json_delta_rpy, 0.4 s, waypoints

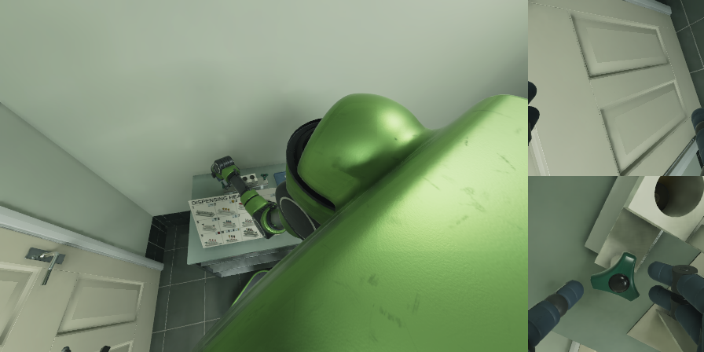R 605 -350 131, 0 0 -100, -100 6 0, 55, tips 0 -37 145, 12 35 147, -12 36 147. L 427 422 184, 68 18 -71, -68 -18 -71, 126, tips 0 75 145, 12 -74 147, -12 -74 147. Base. Head -52 55. Camera 78 -57 994, 35 -45 -82, -79 -61 0

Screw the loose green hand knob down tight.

{"right": {"position": {"x": 1.6, "y": 1.2, "z": 14.0}, "rotation": {"roll": -0.1, "pitch": 0.1, "yaw": 12.3}, "thumb": {"thumb_x": 0.0, "thumb_y": -0.1, "thumb_z": 0.0}, "index": {"index_x": 0.0, "index_y": -0.4, "index_z": 0.0}, "middle": {"middle_x": 0.0, "middle_y": 1.2, "middle_z": 0.0}}, "left": {"position": {"x": 0.3, "y": -0.1, "z": -0.4}}, "base": {"forward": 0.0, "left": -0.2, "turn_left": 0.1}, "head": {"pan": 0.9, "tilt": 0.2}}
